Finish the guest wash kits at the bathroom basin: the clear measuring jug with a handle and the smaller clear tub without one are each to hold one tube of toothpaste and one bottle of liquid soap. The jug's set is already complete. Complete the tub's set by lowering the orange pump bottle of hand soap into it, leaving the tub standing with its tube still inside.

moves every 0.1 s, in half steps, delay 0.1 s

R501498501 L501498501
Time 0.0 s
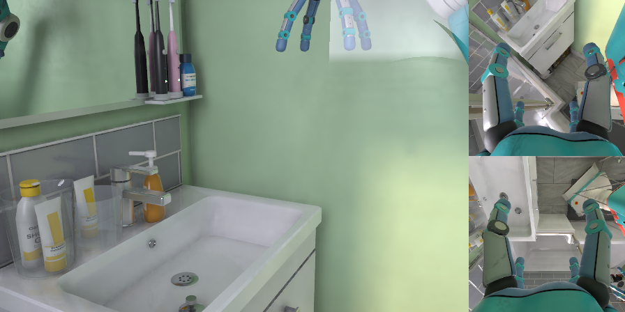C513 R539491419499600501527501404126t500427623i572500623m500572623r428500623e601467443 L575516309460559571570469565126t500573623i573500623m500427623r427500623e597533217

R501502501 L501502501
R500516500e494522503 L500516500e504510493
R499532499e493540501 L500532500e503524489
R499544499e496546501 L499544499e501536490
R500550500e501544504 L500550500e503540489
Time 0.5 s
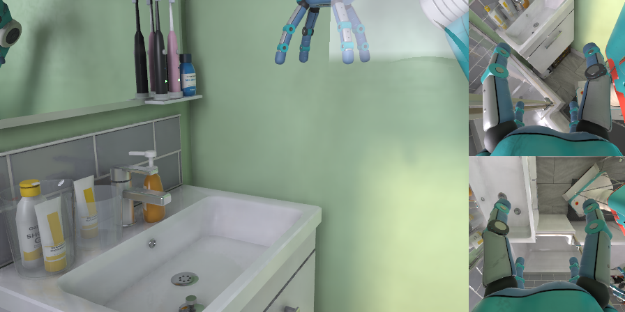C513 R539497418500600501527501404126t500427623i572500623m500572623r428500623e600472443 L575522309460559571570469565126t500573623i573500623m500427623r427500623e598536216

R503546500500500500500e500542503 L503546500e500538492
R503538500e499542501 L503538500e497536494
R501538501e499542501 L503536500e496534496
R504530501e500540500 L503530500e493528496
R504516501e500532494 L504516501e493516499
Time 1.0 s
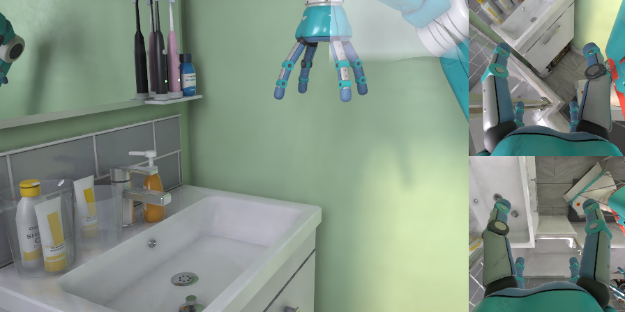C513 R539510419500600501527501404126t500427623i572500623m500572623r428500623e600484444 L575534309460559571570469565126t500573623i573500623m500427623r427500623e598546214

R504500501
hold
hold
hold
hold
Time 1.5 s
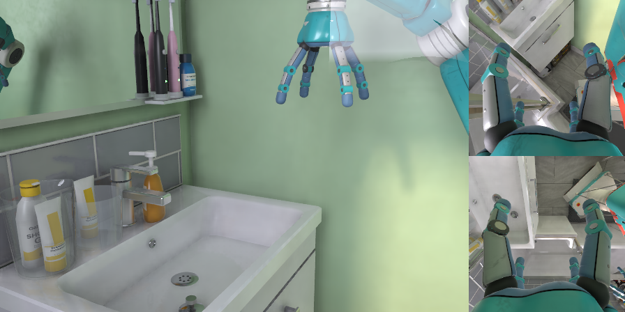C513 R539511419500600501527501404126t500427623i572500623m500572623r428500623e600488443 L575536309460559571570469565126t500573623i573500623m500427623r427500623e597548214

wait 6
Ri501500499r499500499
Ri507500497r493500497
Ri512500494r488500494
Ri519500489r481500489
hold
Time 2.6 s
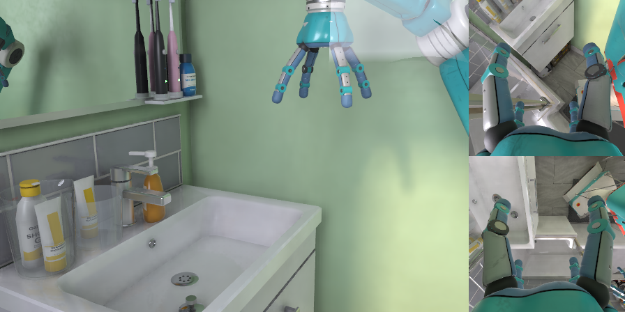C513 R539511419500600501527501404126t500427623i581500620m500572623r419500620e600488444 L575536309460559571570469565126t500573623i573500623m500427623r427500623e597548214

Ri511500492r489500492
Ri507500494r493500494
hold
hold
R500498511504494501500t500503501i501500499m500499501r499500499
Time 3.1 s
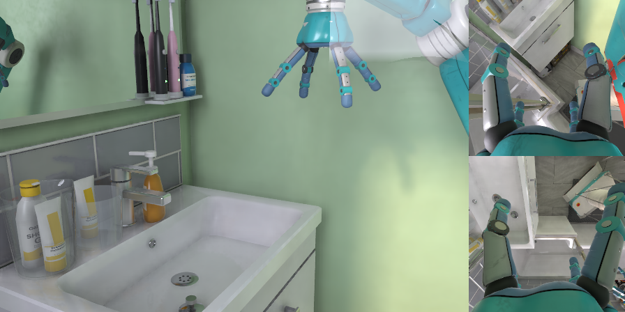C513 R539511419500600501527501404126t500427623i596500609m500572623r404500609e600488444 L575536309460559571570469565126t500573623i573500623m500427623r427500623e597548214

R497500523509488503500t500508503i498500502m500488504r502500502e494510511
R493500533513482501500t500503500i501500500m500497500r499500500e492512514 L501496501
R490502541517478503500t500507499m500493499
R488502547520474503500t500507498m500494497
R486502548523472503500t500505501i499500500m500494501r501500500
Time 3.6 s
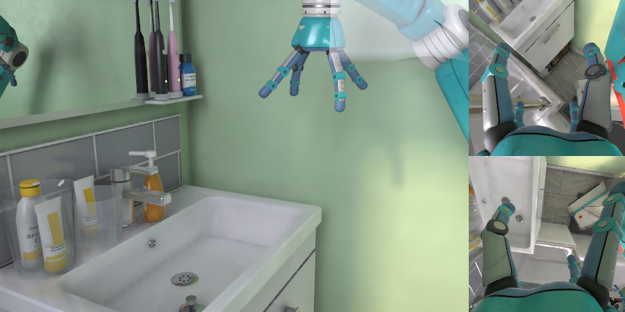C513 R537512427497599512541512410116t500435624i596500609m500564624r404500609e599490446 L575536309460559571570469565126t500573623i573500623m500427623r427500623e597548214

R482502547523472503500t500515502i498500502m500478502r502500502
R482502547523472503500t500502499i501500499m500496499r499500499
R481502545521472501500t500505498m500495498
R481502543521472501500t500503498i503500497m500497498r497500497
R478502543521472501500t500507499m500498499
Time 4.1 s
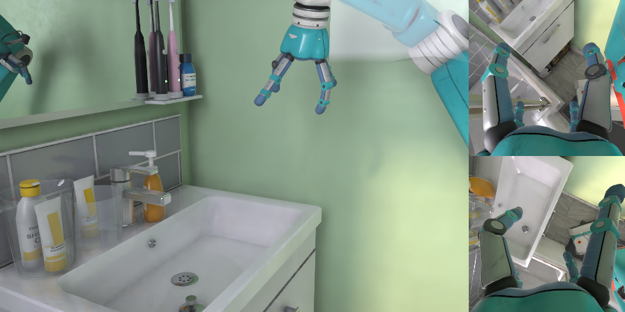C513 R531513440490595530563530428094t500445623i594500611m500552624r406500611e598492449 L575536309460559571570469565126t500573623i573500623m500427623r427500623e597548214

R476504541521470501500t500509500m500493500
R478504540521470501500t500509500m500496500
R476502538521470501500t500508500m500492500
R473502536521472501500t500506500m500495500
R471504536521472501500t500507500m500492500
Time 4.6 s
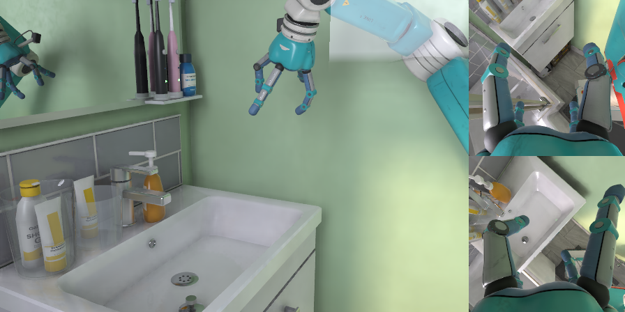C513 R524515452479587544579542456073t500458623i593500611m500544623r407500611e598495453 L575536309460559571570469565126t500573623i573500623m500427623r427500623e597548214

R471504536521470501500t500505500m500495500
R471504533520470500500t500505500m500495500
R469504531520470500500t500504500m500495500
R469504531520470500500t500505499m500492498
R468504530520470500500t500514496i501500499m500479494r499500499
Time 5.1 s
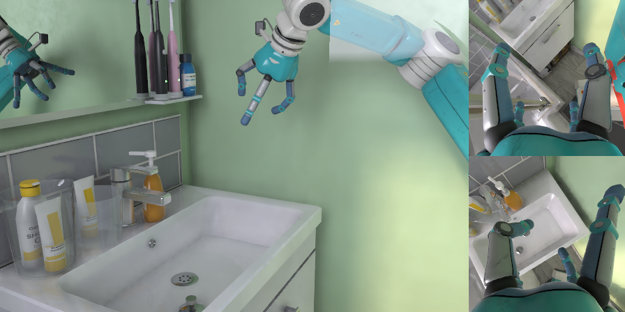C513 R515516461465577553587547489058t500465623i593500611m500536623r407500611e597499457 L575536309460559571570469565126t500573623i573500623m500427623r427500623e597548214

R468504527520470500500t500504499i503500497m500493498r497500497e492528523
R466504526520468500500t500497501m500504501
R465506527518468498500i503500497r497500497
R466506526518470498500m500507502
R465506524517470500500
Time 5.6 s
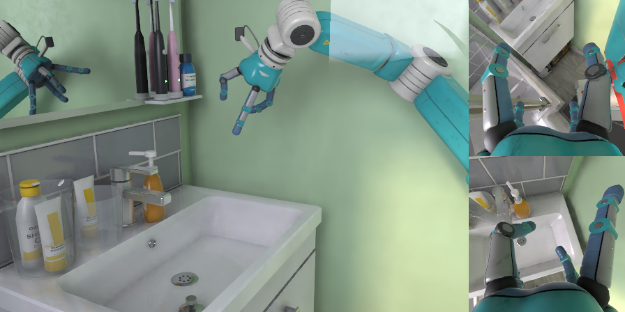C513 R505518469450568553586545523051t500468623i592500612m500532622r408500612e595506463 L575536309460559571570469565126t500573623i573500623m500427623r427500623e597548214

R463506523517468500500i505500495
R463506523518468498500
R463508520517470500500
R462508519517468500500i503500497
R462508519517468500500i503500497
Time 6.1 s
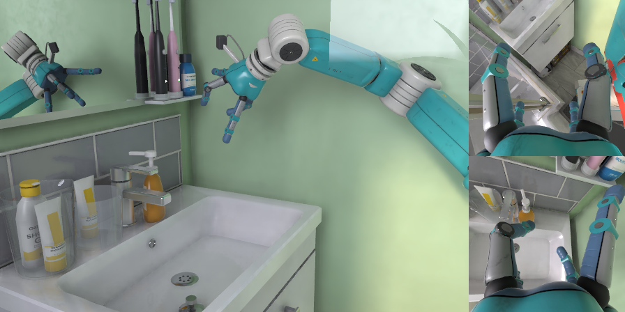C513 R494521474436560547575538554053t500467623i593500611m500533623r408500612e593514468 L575536309460559571570469565126t500573623i573500623m500427623r427500623e597548214

R463508517516468498500
R465510516516468498500
R465512516514468500500
R465512516514466500500e490522507
R465512516514466500500e500494497
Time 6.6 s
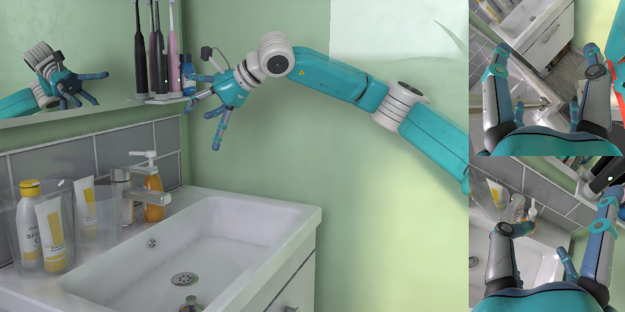C513 R483524479424555534555527579053t500467623i593500612m500533623r408500612e590523472 L575536309460559571570469565126t500573623i573500623m500427623r427500623e597548214

R468512516514468500500e506476489
R469512514514468500500e500474486
R469512512513466501500
R472512512513466501500
R475514511514466503500
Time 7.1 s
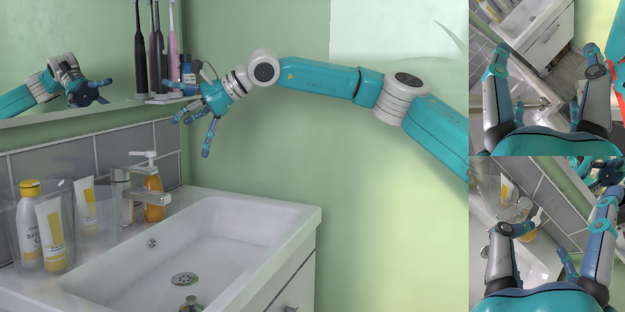C513 R473529482416552515527515595053t500467623i593500612m500533623r408500612e589519469 L575536309460559571570469565126t500573623i573500623m500427623r427500623e597548214

R476516513514466503500
R479518513514466503500
R480518509511468503500
R482518507511472503500
R484518507509476503500
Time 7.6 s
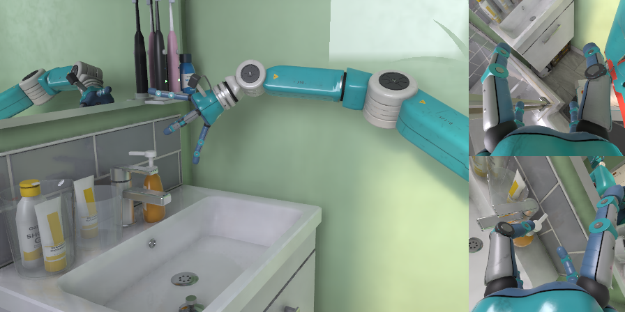C513 R466535483413550495496503600053t500467623i593500612m500533623r408500612e582518464 L575536309460559571570469565126t500573623i573500623m500427623r427500623e597548214

R489520506506486503500
R490522504
R496512501
hold
hold
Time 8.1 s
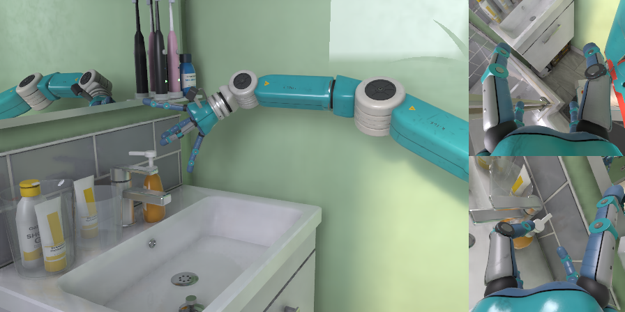C513 R463540484413549489488500599053t500467623i593500612m500533623r408500612e576521461 L575536309460559571570469565126t500573623i573500623m500427623r427500623e597548214

hold
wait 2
R501494501
R503492500
hold
hold
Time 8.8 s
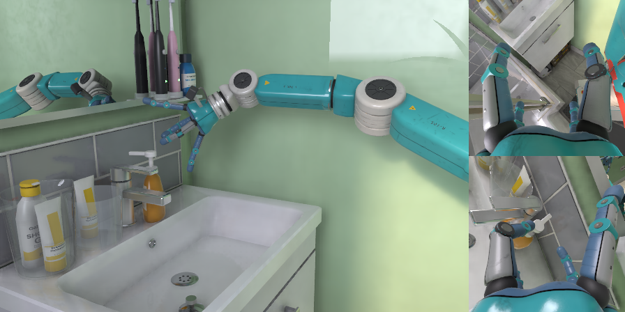C513 R463540484413549489488500599053t500467623i593500612m500533623r408500612e576521461 L575536309460559571570469565126t500573623i573500623m500427623r427500623e597548214

hold
R501496501 L500500500
R501494501e494510497 L500506500e500508497
Re493518496 L500516500e499516496
Re493524496 L500524500e496524496
Re491526494 L503528500e494528497
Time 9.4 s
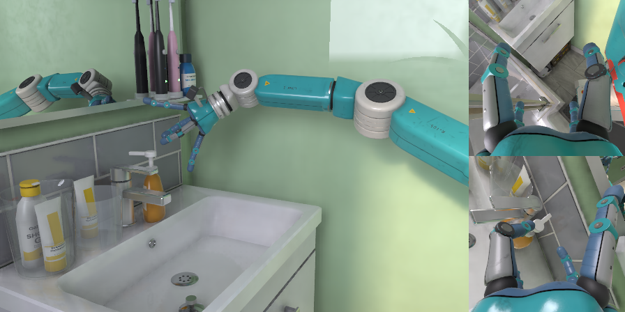C513 R463540484413549489488500599053t500467623i593500612m500533623r408500612e576523461 L575538309460559571569469565126t500573623i573500623m500427623r427500623e597550213

Re490528493 L503530500e493530499
R503496500e489526492 L501528501e493528499
Re489524492 L503522500e493524499
R501498501 L504516501e494518500
L504506501
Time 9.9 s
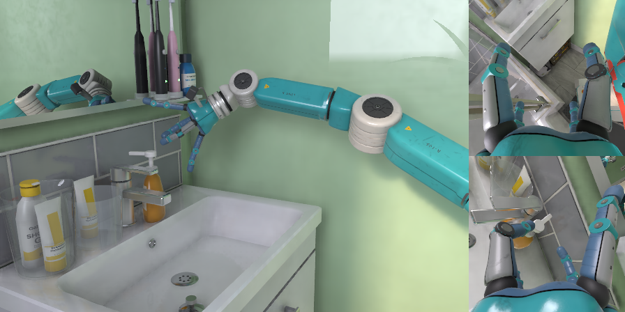C513 R463539484413549489488500599053t500467623i593500612m500533623r408500612e573530459 L575547309460559571569469565126t500573623i573500623m500427623r427500623e595558212

hold
hold
hold
hold
R503494500
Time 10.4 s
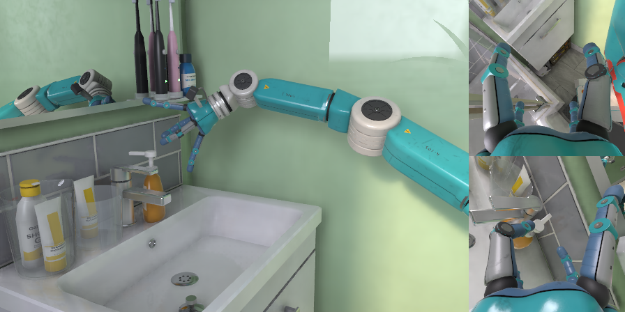C513 R463540484413549489488500599053t500467623i593500612m500533623r408500612e573531459 L575548309460559571570469565126t500573623i573500623m500427623r427500623e594559212

R506492500
R510490501
R513486504500500497500
R516484504
R517484503501502499500
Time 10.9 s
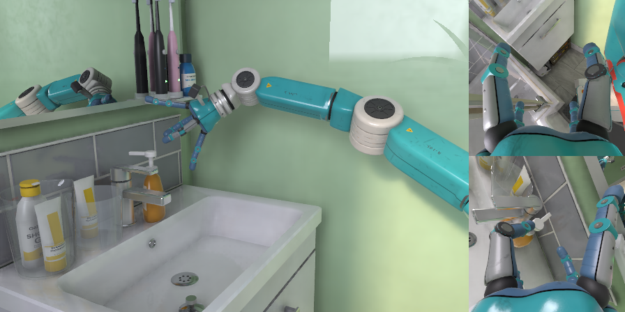C513 R465538485414549490488500599053t500467623i593500612m500533623r408500612e574530459 L575548309460559571570469565126t500573623i573500623m500427623r427500623e594559212

R521484507501502499500
R524484507500502497500
R523486505500502497500
R523488505500502497500
R523490505501502496500
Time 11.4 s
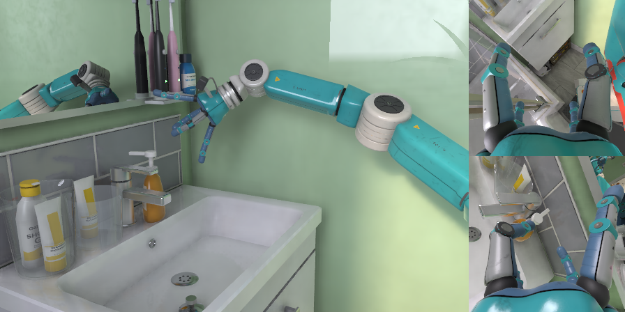C513 R470534486414551492490499599053t500467623i593500612m500533623r408500612e579529463 L575548309460559571570469565126t500573623i573500623m500427623r427500623e594559212

R521492501
R520494500501502499500e521506515
R516496498
R513496493501502499500
R510498490
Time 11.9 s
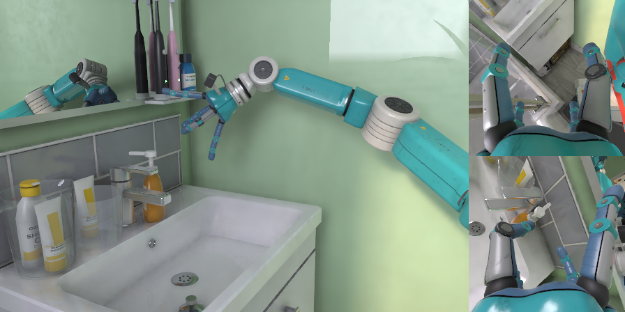C513 R476533487415553494492498600053t500467623i593500612m500533623r408500612e584531467 L575548309460559571570469565126t500573623i573500623m500427623r427500623e594559213

R506496489
R503496486
R501494482501500501500
R500494480
R498492479501500501500
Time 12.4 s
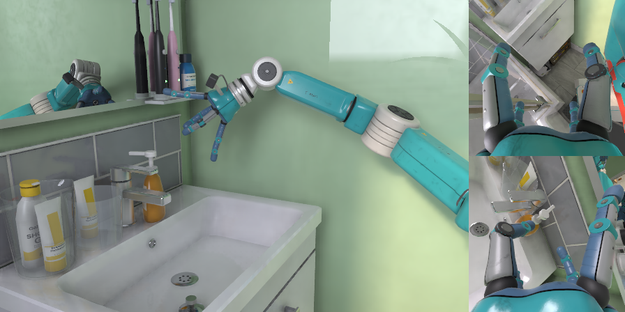C513 R477533484415553495493497600053t500467623i593500612m500533623r408500612e586536470 L575548309460559571570469565126t500573623i573500623m500427623r427500623e594559212

R496490479503500503500
R496490482503498503500e497510503
R497490483e494512503
R497490483501498501500e493510501
R497490486e494506500
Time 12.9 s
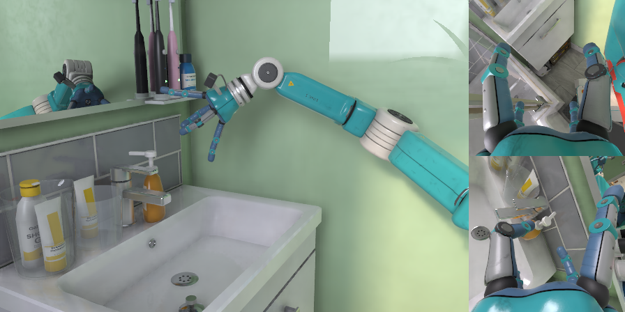C513 R476532480415552496493495600053t500467623i593500612m500533623r408500612e585538471 L575548309460559571570469565126t500573623i573500623m500427623r427500623e594559212

R500492494501500501500e500502500
R501494499e503500500
Re500502500
hold
hold
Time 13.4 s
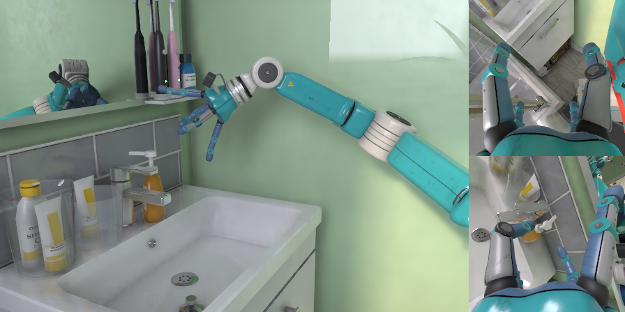C513 R476531478414551497492494600053t500467623i593500612m500533623r408500612e584539471 L575548309460559571570469565126t500573623i573500623m500427623r427500623e594559212

R493506504494504500500
R480520506487508499500
R469534506490506499500
R465540504
R463542506500502500500
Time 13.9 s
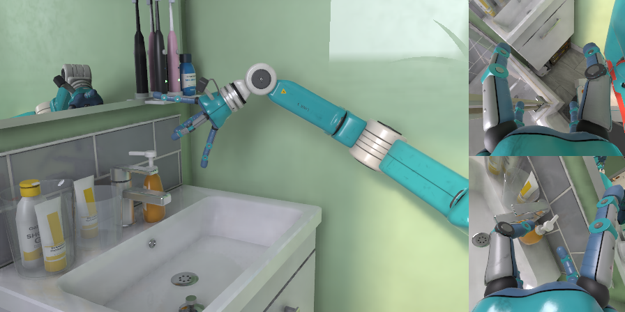C513 R472536479415552497496500600053t500467623i593500612m500533623r408500612e579545471 L575548309460559571569469565126t500573623i573500623m500427623r427500623e594559212

R462544507501502499500
R463546506
R466546506
R473538504500502500500
R479530502
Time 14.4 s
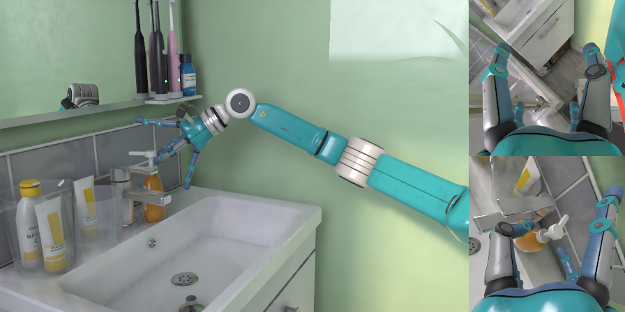C513 R461549481415552498497500600053t500467623i593500612m500533623r408500612e570553468 L575548309460559571570469565126t500573623i573500623m500427623r427500623e594559212

R487518502
R493512501
R497504500
hold
hold
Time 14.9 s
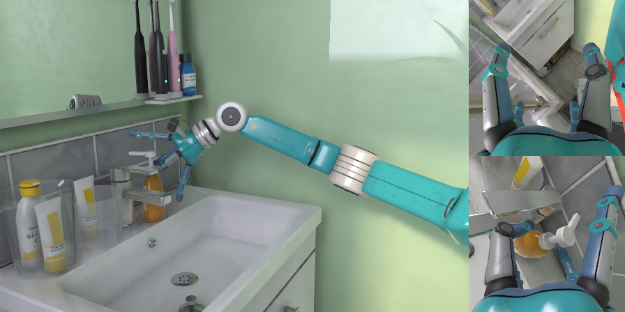C513 R457555481415553498498500600053t500467623i593500612m500533623r408500612e567556466 L575548309460559571570469565126t500573623i573500623m500427623r427500623e594559213

hold
R503498503t500501500m500499500r496500496
R504498504t500507498i502500498m500489497r497500497
R504496504t500503500i504500497m500497500r496500496
Rt500509501m500491501
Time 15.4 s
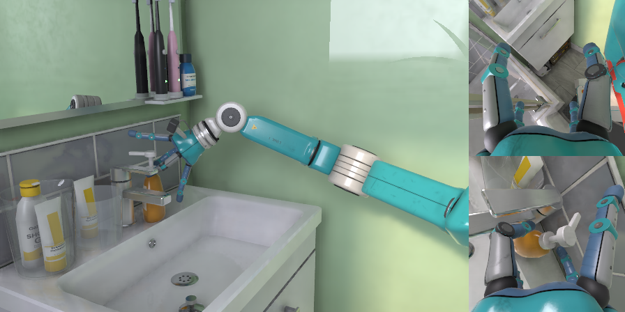C513 R458556481415553499498500600049t500469623i592500612m500531623r408500612e567556466 L575548309460559571570469565126t500573623i573500623m500427623r427500623e594559213

Rt500509501m500491501
Rt500511500m500489500
Rt500507499m500492499
Rt500513494i499500500m500481491r498500498
Rt500520487i497500502m500470479r501500500
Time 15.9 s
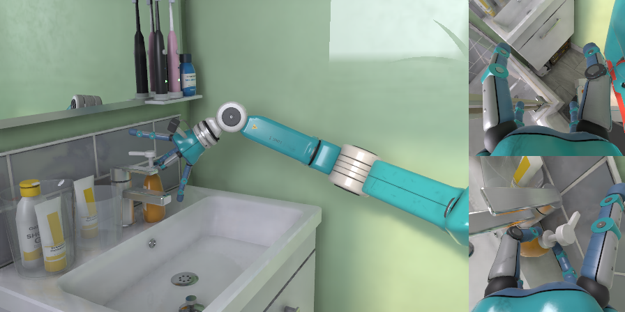C513 R458556482415553499498500600025t500482623i595500610m500520623r408500612e568556466 L575548309460559571570469565126t500573623i573500623m500427623r427500623e594559213

R503494500t500524483i495500504m500465473r503500502
R504482499t500523484i495500504m500467474r503500502
R507468499t500524484i497500502m500466474r502500502
R518450496i498500501
R532440493t500523485i498500501r500500499
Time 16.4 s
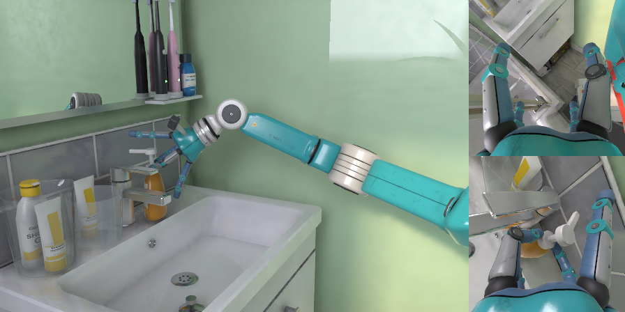C513 R458553481415553498498500600020t500484621i587500616m500517622r415500618e567555466 L575548309460559571570469565126t500573623i573500623m500427623r427500623e594559213

R535448490i496500502r501500500
R531464491i495500503r503500501
R518482496i495500503r506500503
R507490499i495500503r506500503
Rr506500503
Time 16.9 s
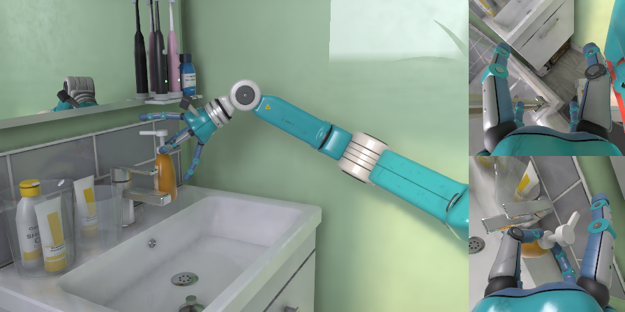C513 R465543479415553499498500600020t500484621i581500619m500517622r418500618e573550469 L575548309460559571570469565126t500573623i573500623m500427623r427500623e594559213

hold
R503492500
R504482501e499492499 L504486501e504488499
R504468501e501476499 L504472501e508474500
R507452501499500501500e504460499 L506458500500500503500e511462500
